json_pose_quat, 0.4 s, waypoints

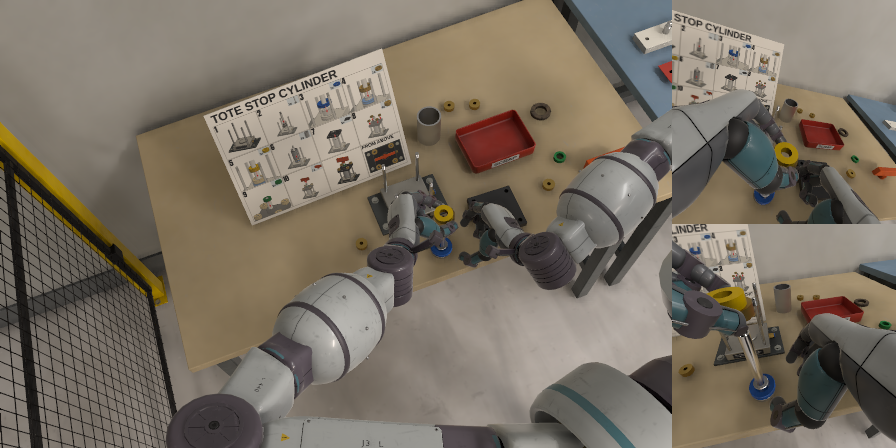R 565 25 59, 35 45 -82, 79 -62 0, 39, tips 22 17 145, 22 99 146, 9 54 92. L 592 71 187, -6 -74 -67, -100 7 2, 22, tips 22 -27 153, 23 -84 154, 9 -56 79. Base. Camera 121 445 1350, 44 -14 -89, -52 -85 -12
{"right": {"position": [0.565, 0.025, 0.059], "rotation": [0.132, -0.858, -0.418, -0.270], "gripper": 0.039, "thumb": [0.022, 0.017, 0.145], "index": [0.022, 0.099, 0.146], "middle": [0.009, 0.054, 0.092]}, "left": {"position": [0.592, 0.071, 0.187], "rotation": [0.303, 0.628, -0.664, 0.271], "gripper": 0.022, "thumb": [0.022, -0.027, 0.153], "index": [0.023, -0.084, 0.154], "middle": [0.009, -0.056, 0.079]}, "base": [0.000, 0.000, 0.000]}

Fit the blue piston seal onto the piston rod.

{"right": {"position": [0.541, -0.009, 0.103], "rotation": [0.132, -0.857, -0.418, -0.270], "gripper": 0.040, "thumb": [0.021, 0.017, 0.145], "middle": [0.009, 0.054, 0.093]}, "left": {"position": [0.592, 0.072, 0.188], "gripper": 0.007, "thumb": [0.024, -0.051, 0.148], "index": [0.026, -0.062, 0.148], "middle": [0.009, -0.055, 0.080]}}
